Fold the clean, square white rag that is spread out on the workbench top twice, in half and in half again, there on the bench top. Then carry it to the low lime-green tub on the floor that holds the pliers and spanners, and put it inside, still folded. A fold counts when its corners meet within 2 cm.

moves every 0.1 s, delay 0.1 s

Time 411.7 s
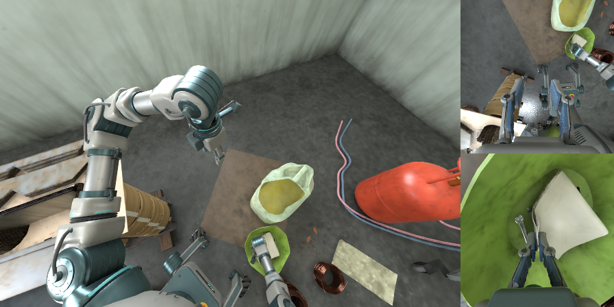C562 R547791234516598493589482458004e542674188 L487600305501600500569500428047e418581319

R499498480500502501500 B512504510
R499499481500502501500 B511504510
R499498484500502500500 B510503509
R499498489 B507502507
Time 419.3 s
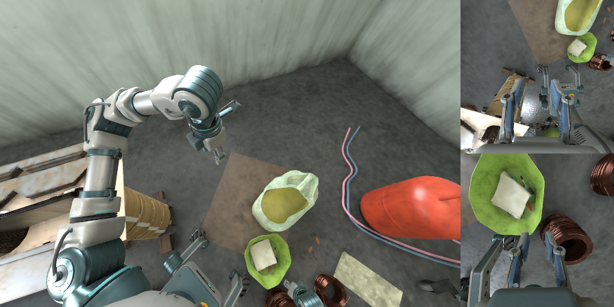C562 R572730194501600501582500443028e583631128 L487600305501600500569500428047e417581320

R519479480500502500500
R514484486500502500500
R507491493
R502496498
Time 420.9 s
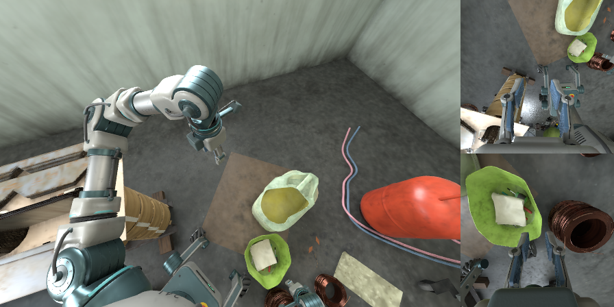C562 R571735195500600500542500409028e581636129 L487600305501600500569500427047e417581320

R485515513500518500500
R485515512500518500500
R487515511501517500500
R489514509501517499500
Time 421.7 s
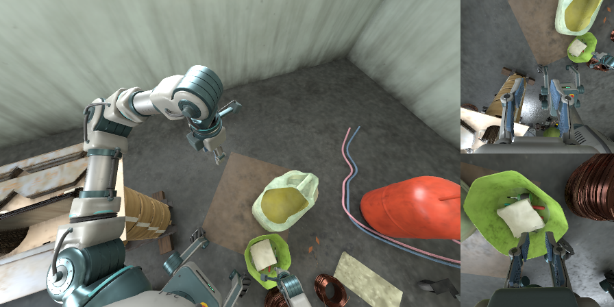C562 R560750204500600499489499401028e575652139 L487599305501600500569500427047e417581320

R489538508501517500500
R494538505500517499500
R496539504500514499500
R496540503501510499500
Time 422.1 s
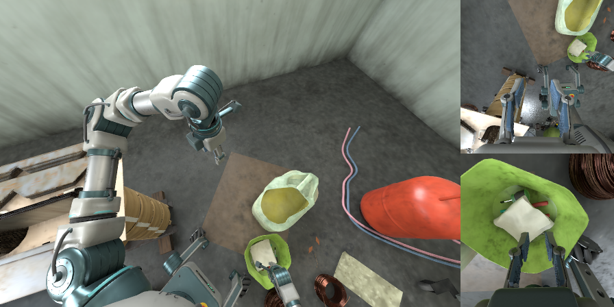C562 R556767208500600499463499407028e566664146 L487599305501600500569500428047e417581320

R497537502
R498533500501501500500
R500525500
R501517500
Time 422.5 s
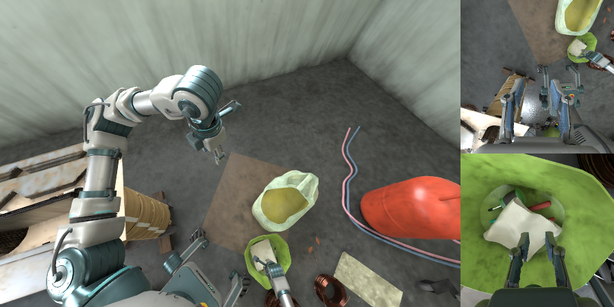C562 R554785209500600499454499411028e557672154 L487599305501600500569500428047e417581320

R501508501
hold
hold
hold
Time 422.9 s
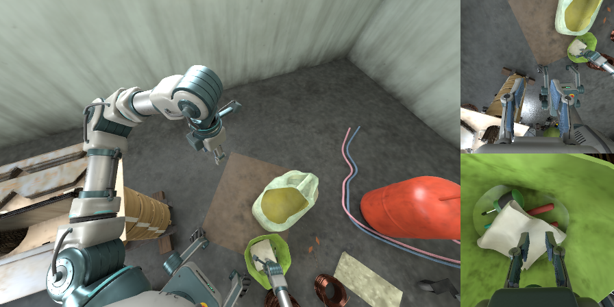C562 R555790209500600500454500411028e554674158 L487599305501600500569500427047e417581320

R499499499
R498500500
R496502501
R496502501
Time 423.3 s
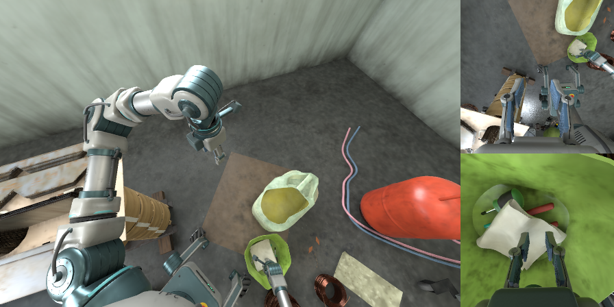C562 R554791209500600500454500411028e554674158 L487599305501600500569500427047e417581320

R498502500
R499502500499500500500
R499502500
R500501501
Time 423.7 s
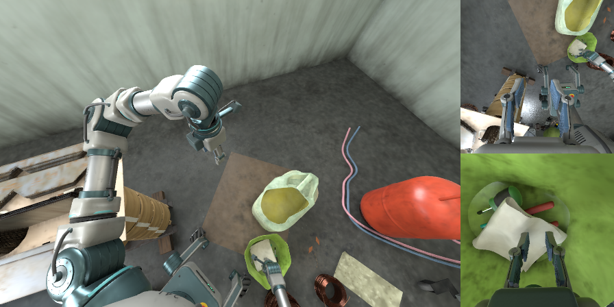C562 R553792209500600499454499411028e552675159 L487599305501600500569500428047e417581320

R500502499
R500502499
R499502499
R499502500
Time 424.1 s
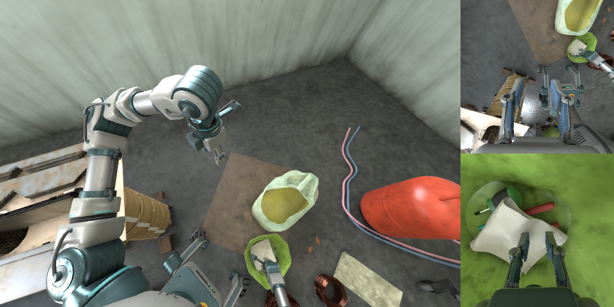C562 R553794209500600499454499411028e551675161 L487599305501600500569500428047e417581320

R499502501
R500502501
R500501500
R500501500
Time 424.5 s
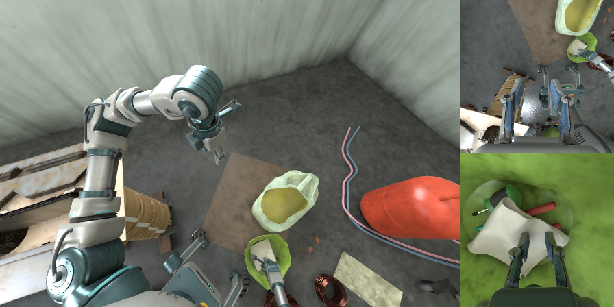C562 R553796209500600499454499411028e550676163 L487599305501600500569500428047e417581320

R500501499
R499501500
R499501500
hold
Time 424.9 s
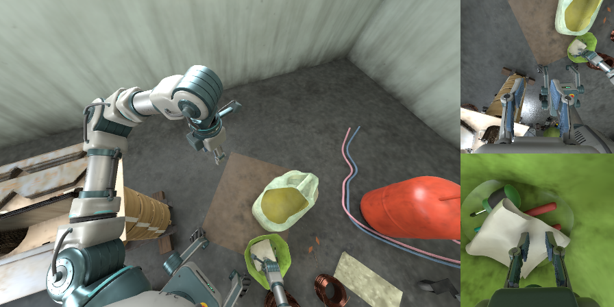C562 R553797210500600499454499411028e549677164 L487599305501600500569500427047e417581320

R500499499
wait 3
R500498500
hold
hold
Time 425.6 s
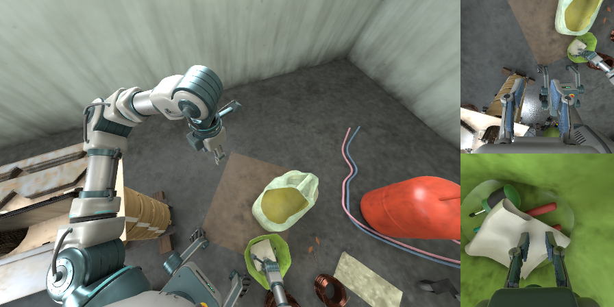C562 R553797209500600499454499411028e549677164 L487599305501600500569500428047e417581320

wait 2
R499498498
R498498497
R497499497
R498499498
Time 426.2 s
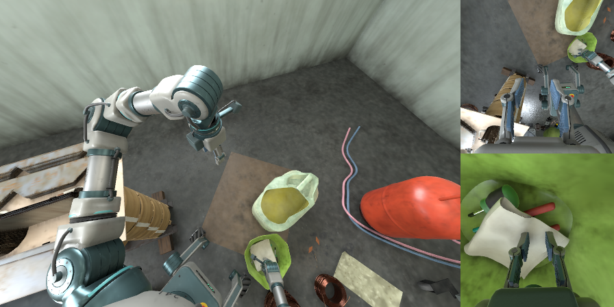C562 R553797209500600499454499411028e549677163 L487599305501600500569500427047e417581320

R498498497
R498498497
R498499498
R498499499
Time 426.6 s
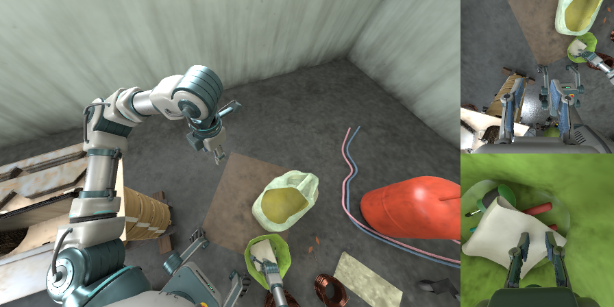C562 R552797208500600499454499411028e549677162 L487599305501600500569500427047e417581320

R498498498
R498498498
hold
hold
